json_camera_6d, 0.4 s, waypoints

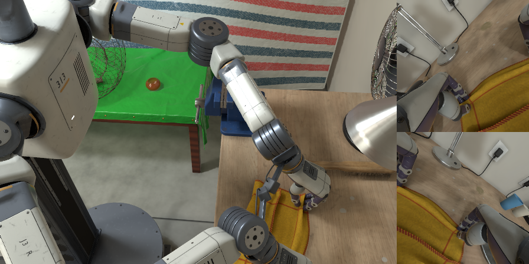R 191 315 814, 4 66 75, 95 22 -24, 0, tips 15 39 125, 21 50 126, 4 49 125, -13 47 122, -28 49 110. L 264 178 932, 5 66 75, -95 -21 25, 6, tips 15 -27 124, 21 -47 124, 4 -48 125, -13 -48 122, -28 -49 109. Base. Camera 1252, -4 -66 -75
{"right": {"position": [0.191, 0.315, 0.814], "rotation": [0.320, -0.724, 0.612, 0.947, 0.217, -0.238], "gripper": 0.000, "thumb": [0.015, 0.039, 0.125], "index": [0.021, 0.050, 0.126], "middle": [0.004, 0.049, 0.125], "ring": [-0.013, 0.047, 0.122], "little": [-0.028, 0.049, 0.110]}, "left": {"position": [0.264, 0.178, 0.932], "rotation": [-0.321, 0.718, -0.618, -0.946, -0.210, 0.247], "gripper": 0.006, "thumb": [0.015, -0.027, 0.124], "index": [0.021, -0.047, 0.124], "middle": [0.004, -0.048, 0.125], "ring": [-0.013, -0.048, 0.122], "little": [-0.028, -0.049, 0.109]}, "base": [0.000, 0.000, 0.000]}

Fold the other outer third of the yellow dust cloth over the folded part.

{"right": {"position": [0.192, 0.321, 0.819], "rotation": [0.320, -0.722, 0.613, 0.947, 0.219, -0.236], "gripper": 0.000, "thumb": [0.018, 0.064, 0.115], "index": [0.020, 0.037, 0.120], "middle": [0.004, 0.043, 0.122], "ring": [-0.013, 0.047, 0.121], "little": [-0.028, 0.049, 0.110]}, "left": {"position": [0.266, 0.182, 0.937], "rotation": [-0.319, 0.720, -0.616, -0.947, -0.212, 0.243], "gripper": 0.000, "thumb": [0.017, -0.053, 0.117], "index": [0.019, -0.037, 0.120], "middle": [0.004, -0.044, 0.122], "ring": [-0.012, -0.047, 0.122], "little": [-0.028, -0.049, 0.109]}, "base": [0.000, 0.000, 0.000]}
